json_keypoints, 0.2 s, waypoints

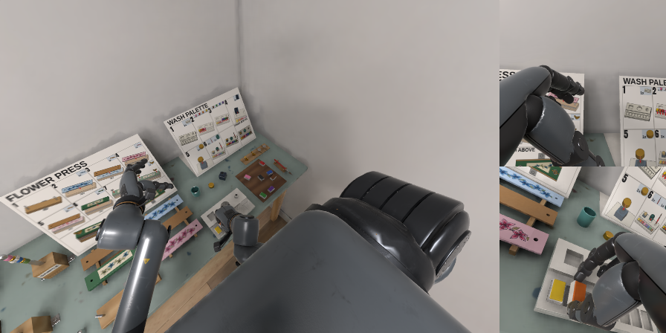R 358 -111 847, 6 14 -99, 99 -15 4, 13, tips 17 27 124, 25 67 125, 6 45 63, -14 42 56. L 548 -7 1073, 42 -64 -65, -91 -29 -30, 96, tips 17 13 122, 29 -106 123, 6 -107 125, -18 -107 121. Base. Camera 108 -47 1535, 48 -38 -79, -62 -78 0
{"right": {"points": [350.4, -127.1, 965.8, 342.0, -108.4, 846.5, 374.5, -113.2, 847.9], "thumb": [16.6, 26.5, 123.6], "index": [25.3, 67.1, 124.6], "middle": [5.6, 44.8, 63.4], "ring": [-13.5, 42.3, 56.3]}, "left": {"points": [498.3, 69.2, 1150.4, 495.7, -24.2, 1055.4, 601.1, 9.3, 1090.4], "thumb": [16.8, 12.6, 122.0], "index": [29.1, -106.0, 123.5], "middle": [5.6, -106.9, 124.6], "ring": [-18.0, -107.0, 121.0]}, "base": [0.0, 0.0, 0.000]}

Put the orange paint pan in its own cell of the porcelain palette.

{"right": {"points": [353.9, -127.4, 960.7, 351.1, -108.9, 841.7, 370.9, -111.9, 842.5], "thumb": [18.9, 36.8, 121.4], "index": [24.5, 58.2, 121.8], "middle": [5.6, 44.9, 63.4], "ring": [-13.4, 42.3, 56.2]}, "left": {"points": [498.1, 68.9, 1150.6, 495.5, -24.4, 1055.5, 600.9, 9.1, 1090.6]}}
